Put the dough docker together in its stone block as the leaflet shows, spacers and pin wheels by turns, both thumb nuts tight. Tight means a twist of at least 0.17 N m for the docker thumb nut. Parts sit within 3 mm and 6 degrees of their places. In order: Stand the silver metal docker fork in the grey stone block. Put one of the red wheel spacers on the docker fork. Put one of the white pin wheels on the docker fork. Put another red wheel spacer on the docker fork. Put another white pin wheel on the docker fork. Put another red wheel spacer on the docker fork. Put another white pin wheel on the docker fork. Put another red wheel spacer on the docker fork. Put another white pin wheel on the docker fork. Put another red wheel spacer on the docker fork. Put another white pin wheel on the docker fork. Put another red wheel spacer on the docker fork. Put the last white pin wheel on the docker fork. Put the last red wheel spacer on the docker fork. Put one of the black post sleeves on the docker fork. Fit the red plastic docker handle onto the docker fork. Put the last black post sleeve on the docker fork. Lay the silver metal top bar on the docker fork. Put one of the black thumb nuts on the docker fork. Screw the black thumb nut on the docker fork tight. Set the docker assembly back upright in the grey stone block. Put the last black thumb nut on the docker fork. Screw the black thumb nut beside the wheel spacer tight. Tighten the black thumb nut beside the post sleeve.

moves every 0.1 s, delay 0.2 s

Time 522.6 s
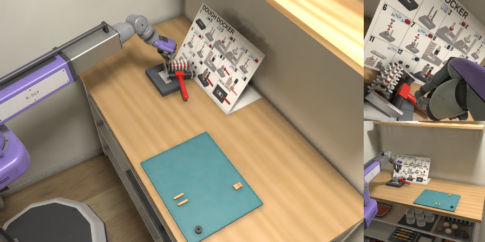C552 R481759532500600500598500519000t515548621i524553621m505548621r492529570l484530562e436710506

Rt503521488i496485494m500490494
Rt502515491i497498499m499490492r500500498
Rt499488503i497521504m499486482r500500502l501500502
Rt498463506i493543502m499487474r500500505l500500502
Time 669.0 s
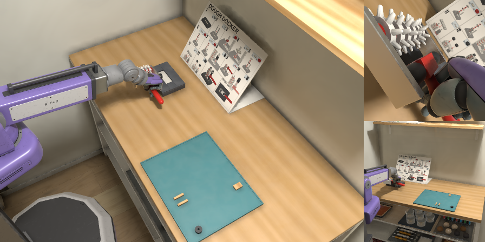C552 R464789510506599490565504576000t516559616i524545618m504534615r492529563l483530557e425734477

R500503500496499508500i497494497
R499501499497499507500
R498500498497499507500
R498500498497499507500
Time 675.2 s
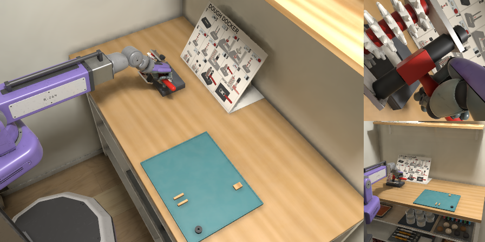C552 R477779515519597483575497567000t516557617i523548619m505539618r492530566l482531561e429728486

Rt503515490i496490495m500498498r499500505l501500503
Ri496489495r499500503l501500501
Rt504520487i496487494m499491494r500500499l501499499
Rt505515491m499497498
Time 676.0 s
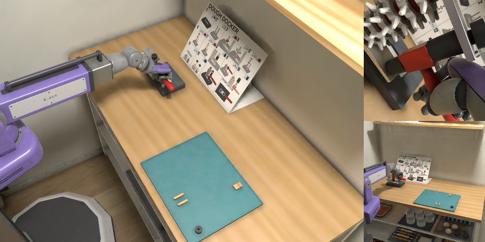C552 R477779515520597483575496567000t517557617i525549619m505539618r492529563l482530558e429728486

Rt504529483m498486492r500500499l501500500
Rt503526484i494480492m499490493r500500497l501500498
Rt503520488m500497497
Ri496489495m500497498
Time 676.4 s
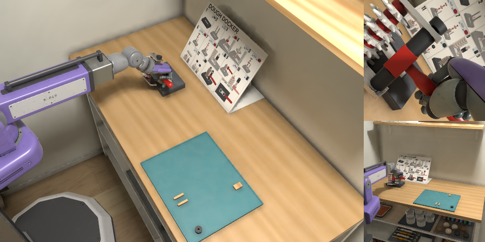C552 R477779515519597483575497567000t516556617i523550619m504536616r493529561l482531558e429728486

Rt498487506i500506502m502516508r499501505l501500504
Rt502515490i495491496m500499500r499501507l501500506
Rt502517489m499497498r499501508
Rm499491495r499501504
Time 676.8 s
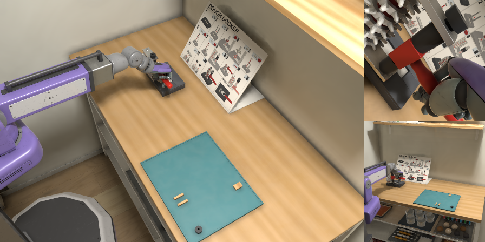C552 R477779515519597483575497567000t517556617i526549619m505539618r493528562l482531557e429728486

Rt497485507i498504502m502514507r500500506l502500504
Rt497484507
Rt497488505m502513507
Rt503527484i494486494m498489494r499500503
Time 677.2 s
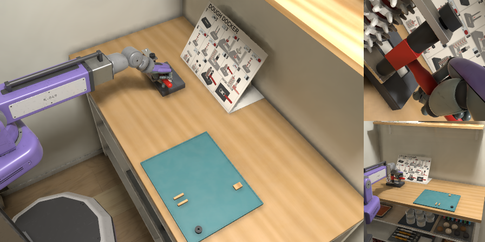C552 R477779515519597483575497566000t517553618i526550620m505540618r492529563l482531560e429728486

Rt504531482m498487492r499500501
Rt501520489i495485494m499495495r499500500l501500500
Rt498496502i498497499m501511505
Rt503523486i495487494m500499499l501501502
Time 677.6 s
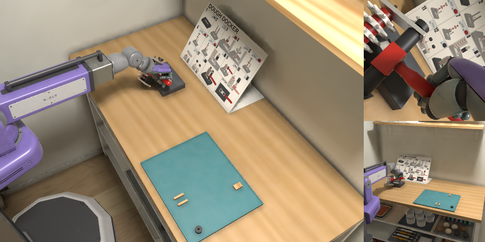C552 R477779515519597483574497567000t517552618i525551620m504536616r492529563l483531560e429728486

Rm500496498r500500503l501500502
Rt504524486m499492495r500500501l501500501
Rt500499501i499500500m501507504
Rt500494504i500501501m501510506
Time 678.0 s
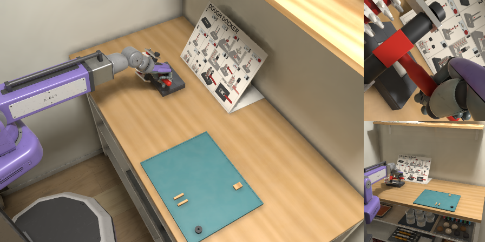C552 R477779515519597483575497567000t516558615i522547618m505535616r492529563l482531559e429728486

Rt499486507i501505502m502516508r499501504
Rt500494503i500502501m501507504r499500505l501500503
Rt504525485i496487494m499490494r500500503l501500502
R499498499502500501500t504529482m498487492
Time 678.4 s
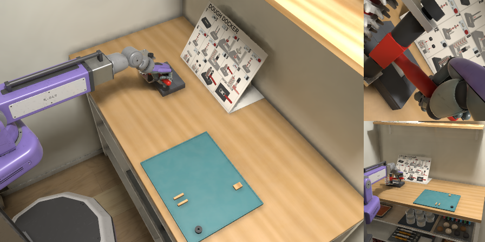C552 R478779515519597483575497566000t516550620i524550620m505543620r492530564l483531559e429728487

Rt504527483r500500501l501500501
Rt499494503i500501500m501513505r499500504l501500503
Rt499487507i501505502m502517508r499501506l501501504
Rt504518490i496491496m500498499
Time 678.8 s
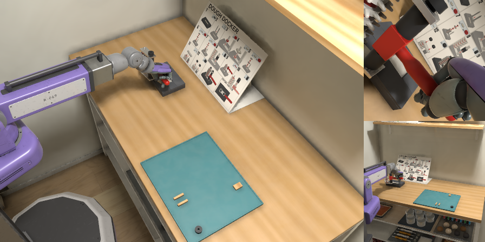C552 R477779515519597483574497567000t516558615i523546618m504533615r493529562l482530558e429728486

Rt500499501i499500500m501503502r500500502l501500501
Rt499493502i499503501m501506503
Rt503521486i494490495m499495496r500500503l501500502
Rt504525485m498490494l501500503
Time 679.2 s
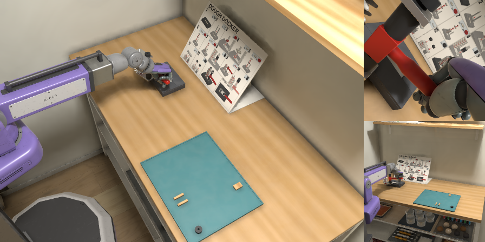C552 R477779515519597483574497567000t517553618i525549619m505540618r492529564l482531559e429728486

Rt499497502i498501501m501505503
Rt502517489i495492496m500497497r499500504
Ri494490496m500498498l501501504
Rt499490504i499503501m501510505l501500503
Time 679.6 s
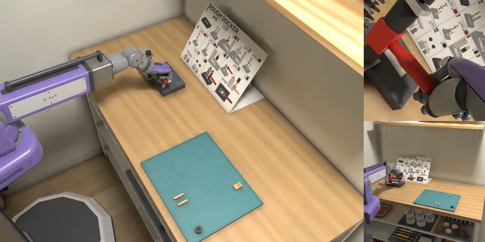C552 R477779515519597483575497567000t517555618i525549619m505539618r492529563l482531559e429728486

Rt503518489i496490496m499495498r500500504l501500502
Ri496489495m499495497r500500503
Rt504523486l501500501
Rt503520488i495491496
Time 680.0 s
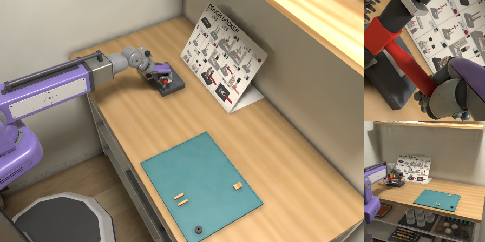C552 R477779515519597483575497566000t516555617i525548619m505538618r492530564l482531560e429728486

Rr499501506
Rr499501506
Rm501502501r499501503l501501500
Rt497488506i498504502m503517510r499501504l501501502
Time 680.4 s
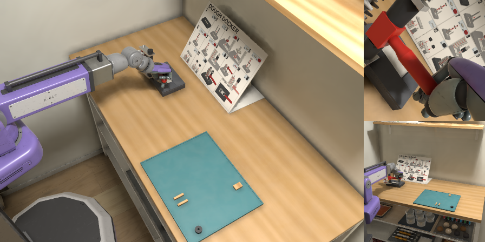C552 R477779515519597484575496566000t518557616i526548619m503532614r493529562l482530559e429728486

Rt502519488i494490495m501502501r499501505
Rm500497498r500500503l501500502
Rr500500501l501500500
Rr500500503l502500502
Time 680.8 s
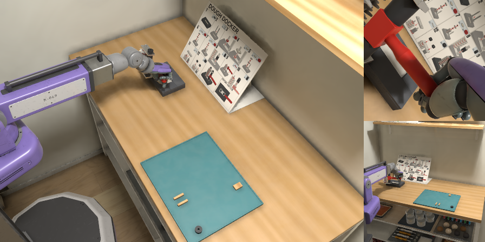C552 R477779515519597483575497566000t516555617i525547619m505537618r492530564l482531560e429728486

Rt497484507i498504502m502516507r499501507l502501505
Rr499502509
Rl501501505
Rt504525485i495486494m499489494
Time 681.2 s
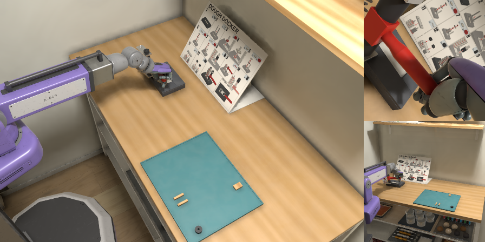C552 R477779515519597483575497566000t517554618i525550619m505540618r492529563l482531559e429728486

Rt501515492i497490496m500496497
R500500499499500500500t501510495i498491497m500498499r499500499l501500500
Rt502499500i500497499m501506502
Rt500490504i500502501m501509505r500500502l500500502
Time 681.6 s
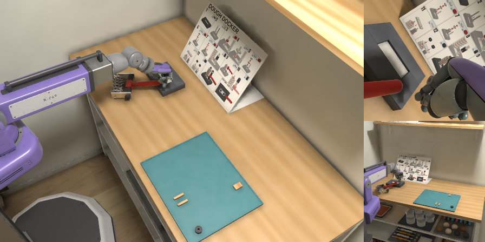C552 R477779515519597484575496566000t515556618i523549619m505541618r492530569l483531563e429728486

Rt500490504i500503501r500500505l500501505
Rt501500500i499498499m500503502
Rt501504498i498495498m500501501r500500501l501500501
Rt502506497i498494498m500501500r500500497l501500498
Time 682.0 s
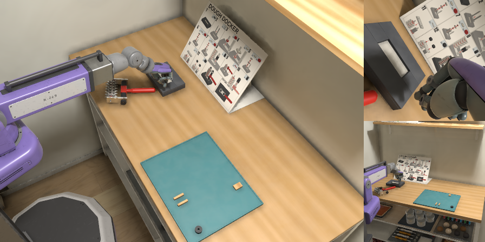C552 R477779515519597483575497566000t515554618i524551620m505543619r492530572l482531566e429728486

Rt502508495i498493497m500499499l501499497
Rr500499496l501500497
Rt502506496m500500501r500500497
Rt503507496m500499500r500500497
Rt503508496l500500499
Rt502506497i498495498m500501500r500500498
Rt502505498
Rt502506497r500500499
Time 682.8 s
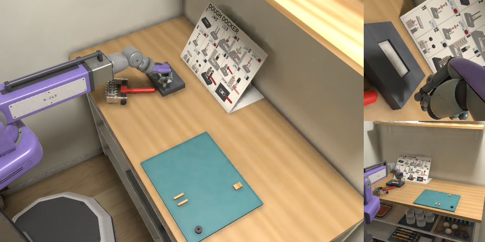C552 R477779515519597483575497566000t515555617i523549619m505542618r492530568l483531562e429728486

Rt504512493i498491496m500497498r500500499l501500500
Rr500500498l501500499
Rt503509495i498492497m500499500
Rt502501499i499497499m501503502
Rt502499500i499498499m501504502r499500500l500500501
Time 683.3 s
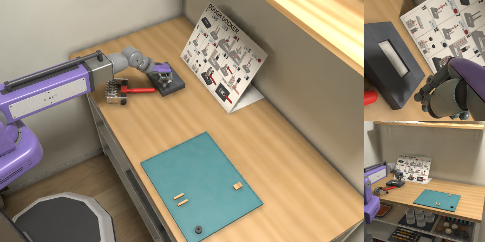C552 R477779515519597483575497566000t515558616i523548619m505541617r492530567l483531561e429728486

Rt501496502i499499500m501505503r499500502l500500502
Rt501499500i499498499m500503501l500500503
Rt502503499i499496499m500501501
Rt503506497i498495498m500499500l501500501
Rt503506497i498495498m500499500r500500498l501500499
Rt501499500i499498499m500503501r500500499l501500500
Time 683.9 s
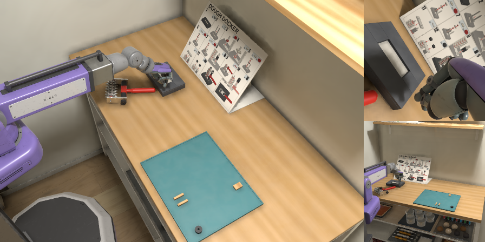C552 R477779515519597483575497566000t515556617i523548619m505543619r491530569l483531563e429728486

Rt502503498i499496498m500501500
Rt503506497i499494498m500499500
Rt504512493i498491496m500496498r500500498l501500499
Rt503507497i498495498m500499500r500500497l501500498
Rt500491504i499503501m501507503r499500500l501500501
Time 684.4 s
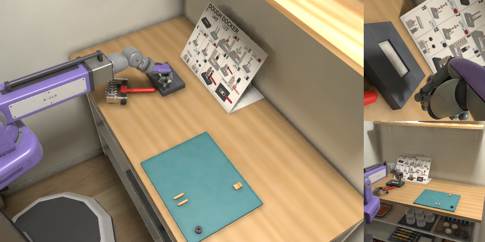C552 R477779515519597483575497566000t515556616i523548619m505542618r492530569l483531562e429728486

Rm501508504r500500504l500501504
Rt501494502i500501500m501505502r500501506l500501506
Rt503508496i498494498m500498499r500500502l500501503
Rt503511494i498492497m500496498r500500497l501500499
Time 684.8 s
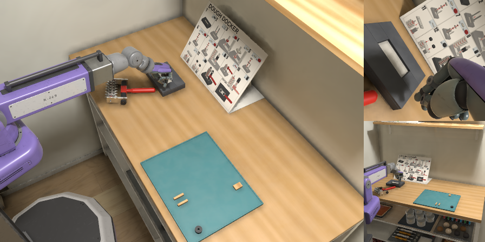C552 R477779515519597483575497566000t515556617i523549619m505544619r492529569l483531563e429728486

Rt503510494r500499496l501499496
Rt502499501i499498499m501503502r500499496l501500497
Rt501493504i500502501m501506504r500500499l500500501
Rm501506503r500501502
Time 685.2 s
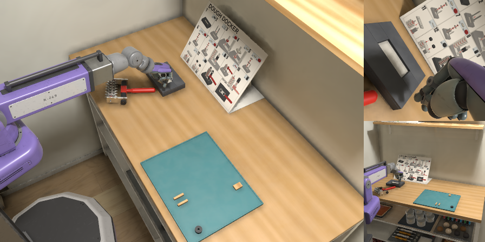C552 R477779515519597483575497566000t515557616i523547619m505542618r492530570l483531563e429728486

Rt501494503m501505502r500501503l500500504
Rt500491504i500502501m501506503r500501504l500501504
Rt500493503i500501500m501505502l500501504
Rt500494502i499500500
Rt501497501i499498499m500503501l500500501
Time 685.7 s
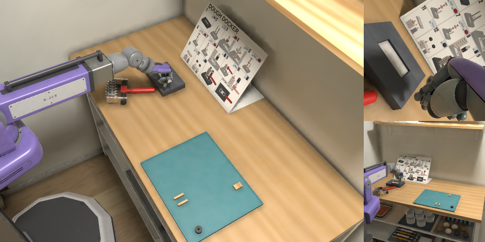C552 R477779515519597483575497566000t515556617i523549619m505544619r492530572l483531566e429728486

Rt502504498i498495498m500499500r500499498l501500498
Rt503509495i498493497m500497499r500499496l501499497
Ri498493497r500499496l501499496
Rt502502499i499497499m500501501r500499496l501500497
Rt500495502i500501500m500505502r499500498
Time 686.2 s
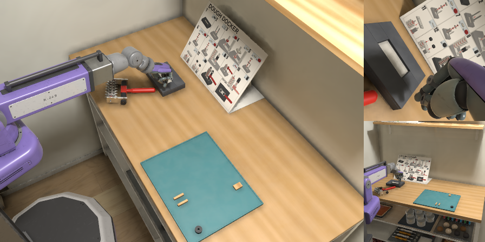C552 R477779515519597483575497566000t515556617i523548619m506543619r492530573l483531566e429728486

Rt500494502m500505502r499500500l500501501
Rt501499500i499498499m500503501r500501502l500500502
Rt502506497i498494498m500499500r500501500l500500501
Rt503511494i498492497m500496498r500500498l501500499
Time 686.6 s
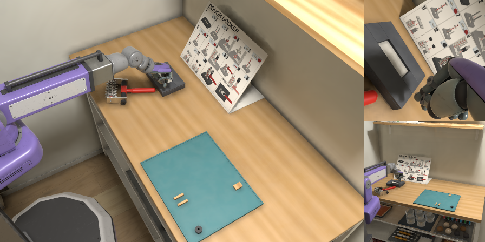C552 R477779515519597483575497566000t515555617i523549619m505543619r492529570l483531563e429728486

Rr500499496l501500497
Rt502500500i499498499m501502501l501500498
Rt502497502i499501500m501505503r500500499l501500500
Rt501496502r500500501l501500502
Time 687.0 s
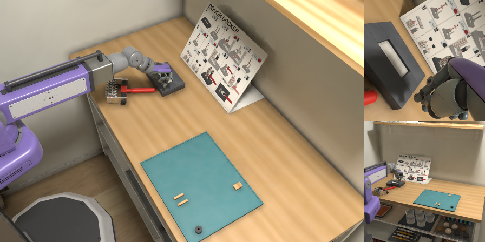C552 R477779515519597483575497566000t514557616i523547618m504541618r492529569l483531562e429728486

Rt502500500i499498499m500502501
Rt502502499i499497499m500501500
Rt502504498i499496498m500499500
Rt503506497i499495498m500499499r499500499l500501500
Rt502503498i499497498m501500500r499500498
Rt501497502i499500500m501503502r500500499
Rt501495502i499501500m501504502r500500501l501500502
